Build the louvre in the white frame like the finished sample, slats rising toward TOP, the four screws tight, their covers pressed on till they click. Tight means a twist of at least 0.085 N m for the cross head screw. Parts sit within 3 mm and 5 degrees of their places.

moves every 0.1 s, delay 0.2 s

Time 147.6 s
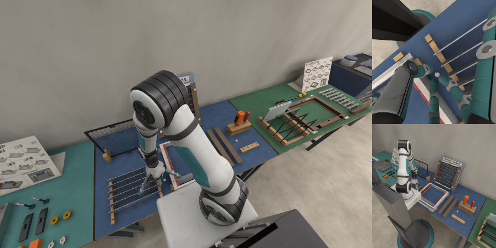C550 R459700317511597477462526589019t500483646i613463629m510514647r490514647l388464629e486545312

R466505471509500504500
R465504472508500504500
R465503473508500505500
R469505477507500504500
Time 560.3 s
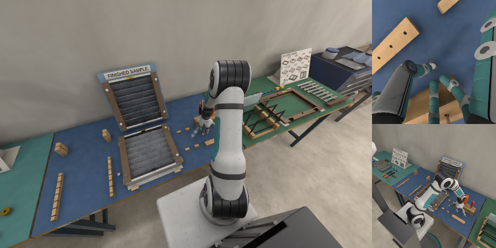C550 R530694406499600503463497593023t500481647i612464630m511516647r489516647l389464631e530551342

R502504500
R502507500499500500500
R502508499
R502509499
R502509500
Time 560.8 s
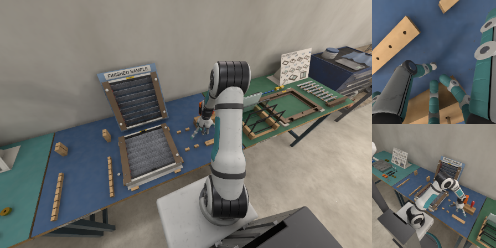C550 R531696406499600502463497593023t500481647i612464630m511516647r489516647l389464631e531552343

R501510500
R500510499
R500508499
R501506499
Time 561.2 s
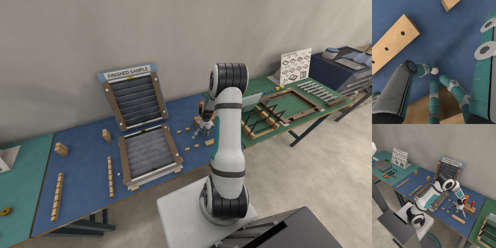C550 R531701406499600502463498593023t500481647i612464630m511516647r489516647l389464631e531555346

hold
R500500499
hold
hold
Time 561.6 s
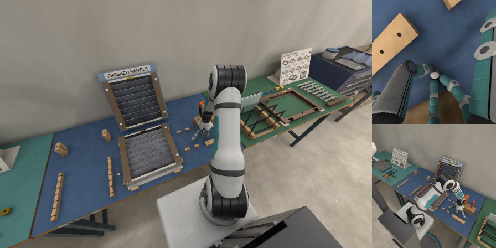C550 R531704406499600502463498593022t500481647i612464630m511516647r489516647l389464631e531557347

R499500499t500504500i501500499m498497500r502497500
R499501499t500502499m499498499r501498499l499500499
Rt500502499i499500501m499498499r501498499l500501500
Rt500502499i499500501m499498499r501498499l501501501
Ri499500501
Ri499500501l500500499
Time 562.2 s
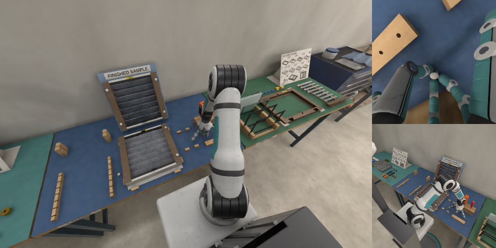C550 R531704406499600502463498593018t500483646i611464631m510514646r490514646l390464632e531557348

hold
Rl499499499
hold
hold
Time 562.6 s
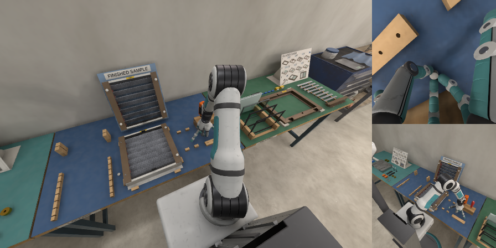C550 R531704406499600502463498593016t500484646i610464632m509513646r491513646l394466635e531557348

hold
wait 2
R500499500
R500497500
R501495499
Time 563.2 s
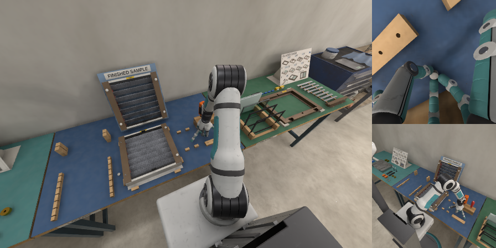C550 R531704406499600502463498593016t500484646i609464632m509513646r491513646l392465634e531557348

R501493498
R500492498
R500493499
R500495499
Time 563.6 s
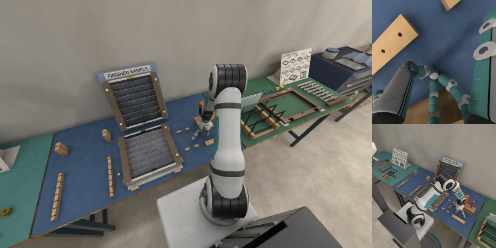C550 R531702406499600502463498593015t500485646i609464632m509513646r491513646l392465634e531556347

R501496499
hold
hold
hold
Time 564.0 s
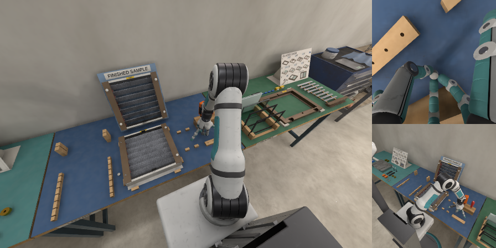C550 R531700406499600502463498593015t500485646i609464632m509513646r491513646l392465634e531555345

R499495498t500502499i499501501m499499499r501499499
R499489496i498501501l500501500
R498483494i498501502
R497480493i498501502l501500500
R493478492499500499500i496501503
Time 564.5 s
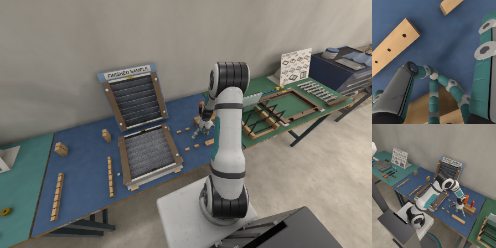C550 R531697405499600502463498593014t500485646i607465634m509512645r491512645l393465635e531553344

R488477491i499500501
R478477489499501500500
R470477486i499500500l496499497
R465478484i500500499
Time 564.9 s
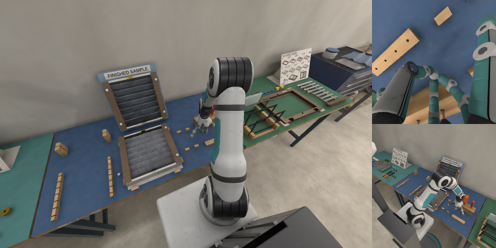C550 R527688402500600501463499593014t500485645i605466636m509512645r491512645l398466638e529547337

R463478484499501500500
R460483485i497501502
R457488488
R453494491499500500500i497501503
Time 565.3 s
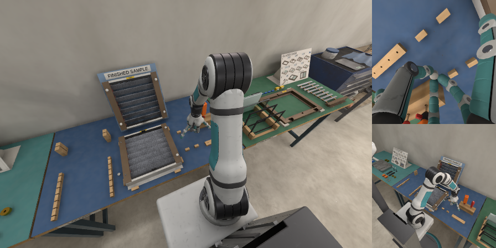C550 R511679396500600501465499594014t500485645i605466635m509512645r491512645l395466636e523541329

R449497493
R448499494
R449499494500501501500
R449499493i500500499m500499500
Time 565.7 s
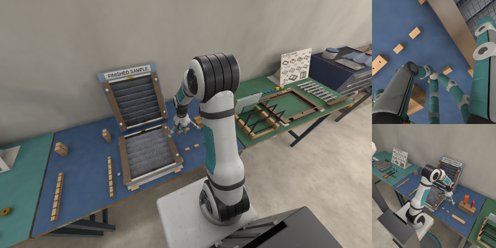C550 R490677392501600500465501594014t500485645i602467638m509512645r491512645l394465635e515540326

R448499493i501500499
R448499494i500500499
R449498495i499500500
R451499495500501501500i499500501
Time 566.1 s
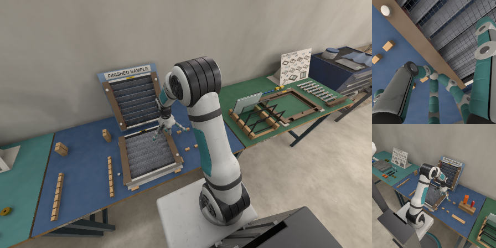C550 R467676390501600500466500594015t500485645i602467638m509512646r491512645l394465635e505543326

R451499495
R451498494
R451498492m499499499
R450499491
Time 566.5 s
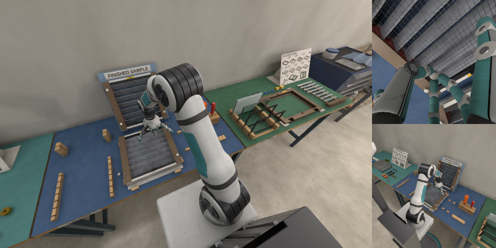C550 R446676387501600500467500594014t500485645i602467638m509512646r491512645l394465635e495547326

R449500492
R450500494500501501500
R452500495
R454500495r500499500
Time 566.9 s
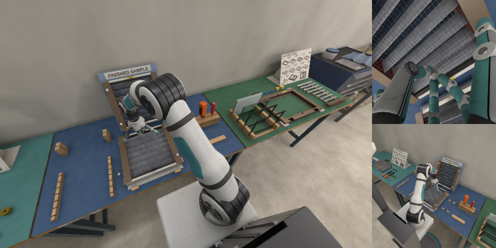C550 R423676384501600500467500594014t500485645i601467638m509512645r491512645l394465635e485554326

R456501494
R462502494
R468503496m499500500
R474504497
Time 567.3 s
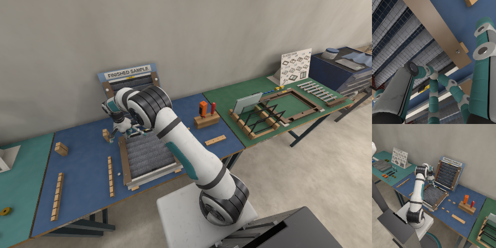C550 R404677382501600500468500595014t500485645i601467638m509512645r491512646l394465635e474563326

R477505496r501500500
R482504497m500499500
R487502498
R494500499r501499499
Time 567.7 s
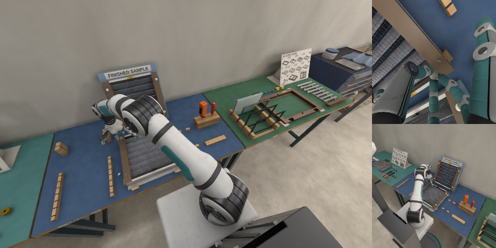C550 R392679381500600500468500595015t500485645i601467638m509513646r491512646l394465635e468572326

hold
Rm499499499
hold
hold
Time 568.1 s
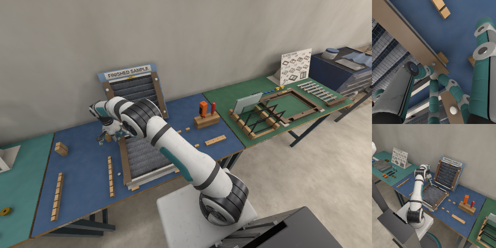C550 R389680380500600500468500595014t500485645i601467638m509513646r491512645l394465635e466575327

hold
hold
R502498500
hold
hold
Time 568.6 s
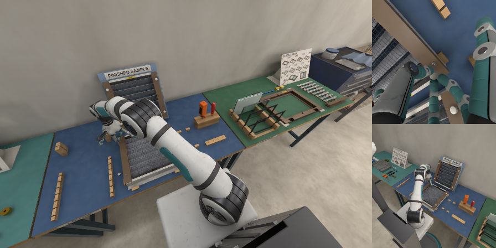C550 R389680380500600500468500595014t500485645i601467638m509512645r491512645l394465635e466575327

hold
R501501499
R501504498
R501508497
R501511497
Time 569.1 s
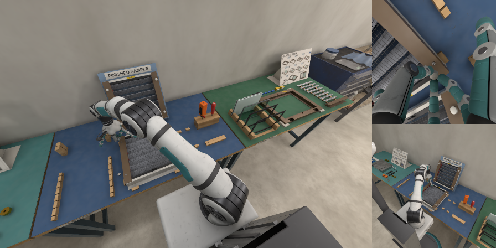C550 R389681380500600500468500595014t500485645i601467638m509512645r491512645l394465635e466575327

R501513498
R501513498
R501510499
R502506499
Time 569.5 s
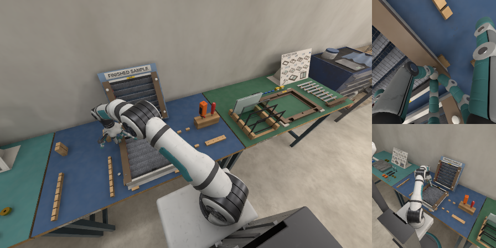C550 R389686380500600500468500595014t500485645i601467638m509512645r491512645l394465635e465578327

R502503500
hold
hold
hold
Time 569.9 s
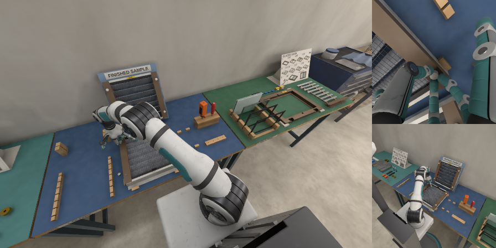C550 R389689380500600500468500595014t500485645i601467638m509512645r491512645l394465635e464579327

R502499499
hold
R502500499
R502501499r500499500
R502502499
R502502500
hold
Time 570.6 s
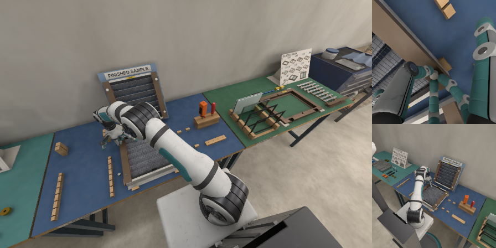C550 R390690379500600500468500595014t500485645i601467638m509512645r491512646l394465635e464579327

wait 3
Rt500500499
Rt500499500m500501500r500501500
R501498499t500499500m501501500r499501500
R501497500t500499500m501502500r499502500
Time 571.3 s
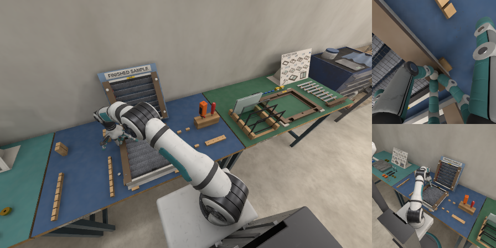C550 R390690380500600500468500595014t500485645i601467638m509512645r491512646l394465635e464580328

R501495500t500499500m501501500r499501500
R501494500t500499500i502499499r499501500l499500499
R501494499t500498501i506498495m501501501r499501501l496499497
R501495499t500498501i508498493r499502501l495499496
